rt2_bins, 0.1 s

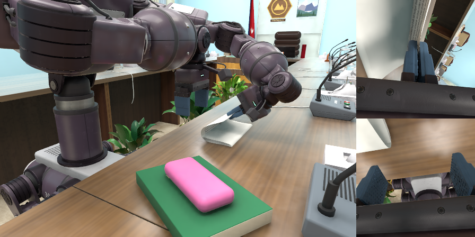R 545 -2 119, 0 0 -100, 0 -100 0, 94. L 608 153 68, -82 1 -57, -57 1 82, 2. Camera 856 -575 291, -50 81 -30, 85 53 -1

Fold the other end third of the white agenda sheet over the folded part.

0 126 149 125 128 128 128 0 128 128 128 128 128 128 254
